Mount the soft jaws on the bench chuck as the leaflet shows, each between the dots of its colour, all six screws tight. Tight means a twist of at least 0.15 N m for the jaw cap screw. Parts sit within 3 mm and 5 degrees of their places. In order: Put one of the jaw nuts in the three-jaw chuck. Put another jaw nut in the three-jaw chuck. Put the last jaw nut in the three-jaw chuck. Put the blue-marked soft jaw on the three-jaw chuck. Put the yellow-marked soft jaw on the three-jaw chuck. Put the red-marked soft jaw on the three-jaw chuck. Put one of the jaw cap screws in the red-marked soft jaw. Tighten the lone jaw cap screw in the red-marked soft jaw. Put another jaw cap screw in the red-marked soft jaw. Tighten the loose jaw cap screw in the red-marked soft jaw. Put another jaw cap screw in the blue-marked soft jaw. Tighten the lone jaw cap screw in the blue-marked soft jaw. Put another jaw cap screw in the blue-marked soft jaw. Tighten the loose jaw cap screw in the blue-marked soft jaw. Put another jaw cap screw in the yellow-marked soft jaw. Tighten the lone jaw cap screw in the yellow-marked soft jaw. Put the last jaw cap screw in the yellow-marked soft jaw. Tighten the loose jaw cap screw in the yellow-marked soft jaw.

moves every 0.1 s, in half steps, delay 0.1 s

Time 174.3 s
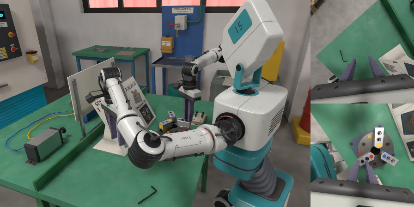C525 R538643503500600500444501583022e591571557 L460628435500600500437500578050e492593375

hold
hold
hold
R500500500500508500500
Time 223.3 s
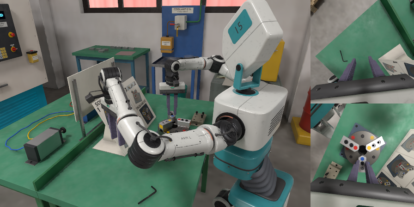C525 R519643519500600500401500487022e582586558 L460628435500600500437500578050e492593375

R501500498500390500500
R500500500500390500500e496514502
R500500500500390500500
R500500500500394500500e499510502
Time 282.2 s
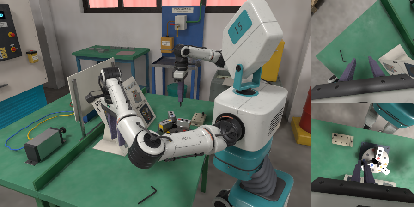C525 R527626522501600500477500403011e586579558 L460628435500600500437500578050e492594375

R436504419499456502500e435502430
R443510426501464503500
R452516438501472503500
R468522461499482502500
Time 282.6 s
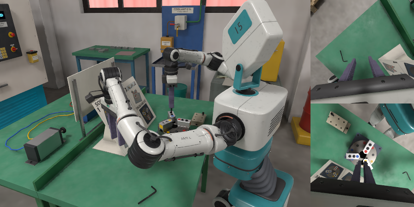C525 R515627504501600501508500400011e574580543 L460628435500600500437500578050e492593375

R484522480499492502500
R494514494
hold
R500500500500500500500
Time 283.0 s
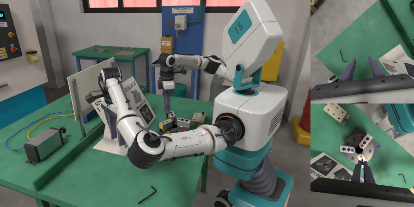C525 R511631500500600500514500401011e572582541 L460628435500600500437500578050e492594375

hold
hold
R500504500
R500508500
R499510502
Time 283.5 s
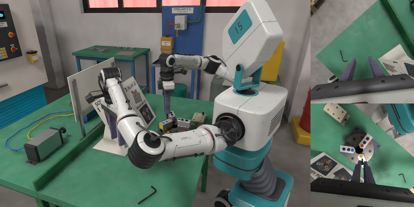C525 R511631500500600500514500401011e572582541 L460628435500600500437500578050e492594375

R499510502
R500510500
R500510500
R500510500
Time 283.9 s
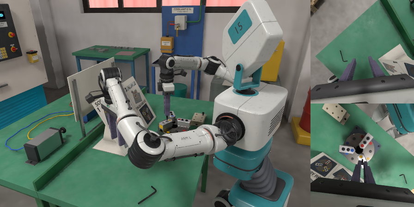C525 R511633500500600500514500401011e572583542 L460628435500600500437500578050e492594375

R500512500
R500512500
R500510500
R500510500
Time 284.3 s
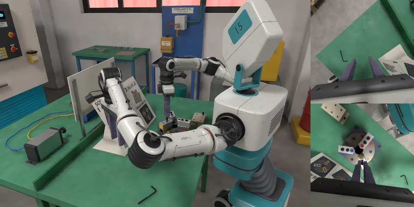C525 R511636500500600500514500401011e571584543 L460628435500600500437500578050e492594375

R500512500
R500512500e503500502
R500510500
R500508500
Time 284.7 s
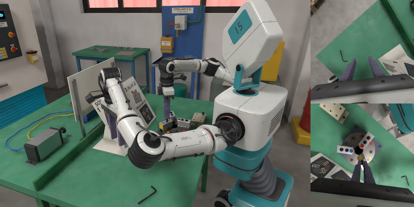C525 R511639500500600500514500401011e571585543 L460628435500600500437500578050e492594375

R500510500
R500512500
R500512500
R500510500
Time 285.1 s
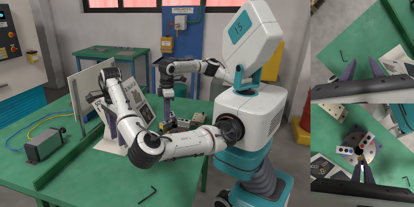C525 R511641500500600500514500401011e571587544 L460628435500600500437500578050e492594375

R500510500
hold
hold
hold
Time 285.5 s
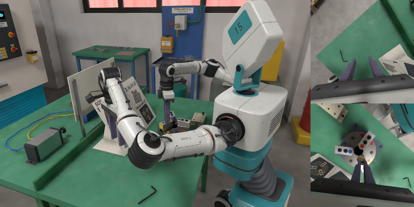C525 R511643500500600500514500401011e571587544 L460628435500600500437500578050e492594375

R500502500500544500500
R500502500500588500500e506484499
R500502500500604500500
R500500500500606500500
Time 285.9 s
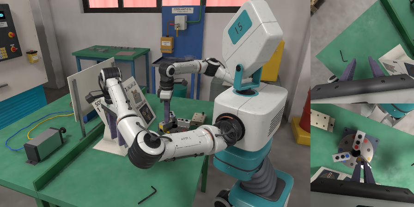C525 R511643500500600500462500407011e572585544 L460628435500600500437500578050e492594375

R500500500500606500500e505484496
R500500500500606500500
R500500500500606500500
R500500500500606500500e506480494
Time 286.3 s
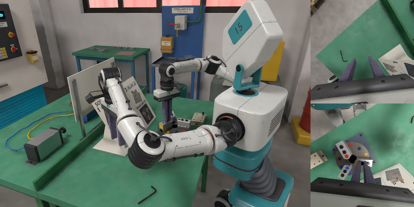C525 R511643500500600500411500454011e573583543 L460628435500600500437500578050e492594375

R500500500500606500500
R500500500500606500500e505480492
R500500500500606500500
R500500500501606498500e505478489
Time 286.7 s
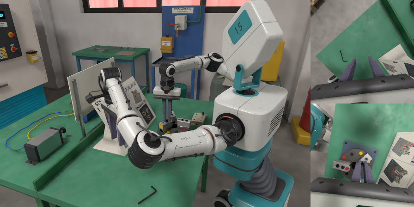C525 R511643500500600500405500531011e574579542 L460628435500600500437500578050e492594375

R500500500501606498500
R500500500500608500500e508478488
R500500500500608500500
R500500500500606500500e507478485
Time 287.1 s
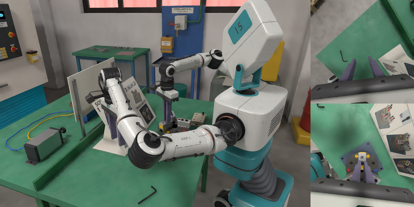C525 R511643500500600500458500591011e575574540 L460628435500600500437500578050e492594375

R499500502500606500500
R499500502500606500500e506476483
R499500502500606500500
R499500502503606499500e507476478
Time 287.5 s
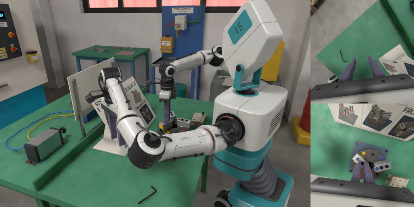C525 R511643500500600499545500589011e578568536 L460628435500600500437500578050e492594375

R499500502501606498500
R499498502500606500500e504490490
R499498502502606501500e503498499
R499498502502606501500
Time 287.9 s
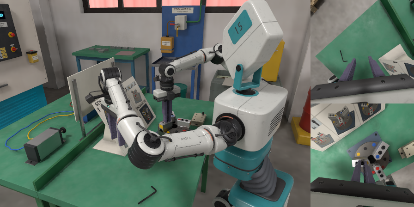C525 R511643500500600500592500539011e578566533 L460628435500600500437500578050e492594375

R499498502500608500500e502498501
R499498502500600500514
R501498503500562500511
R501498503502522501500
